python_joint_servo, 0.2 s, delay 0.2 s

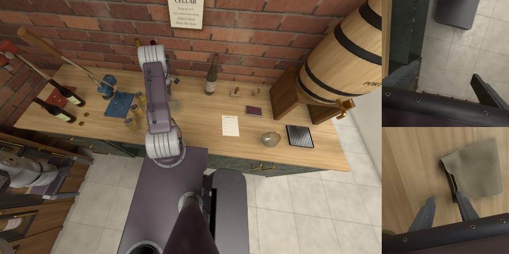R joints 74 59 81 0 41 -77, 183 -622 23, 0 1 -100, -4 100 1, 44. L joints -33 33 91 0 56 33, 406 -35 185, 0 0 -100, 0 100 0, 110. Torso joints 769. Camera -51 -64 758, 6 -42 -91, -99 -13 0
right.servo_j([1.297, 1.028, 1.407, 0.002, 0.710, -1.343])
right.gripper.move(0.044)
left.servo_j([-0.567, 0.568, 1.595, 0.000, 0.978, 0.567])
left.gripper.move(0.110)
torso.move(0.769)

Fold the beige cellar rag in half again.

right.servo_j([1.309, 1.024, 1.400, 0.004, 0.720, -1.357])
left.servo_j([-0.566, 0.566, 1.597, 0.000, 0.977, 0.566])
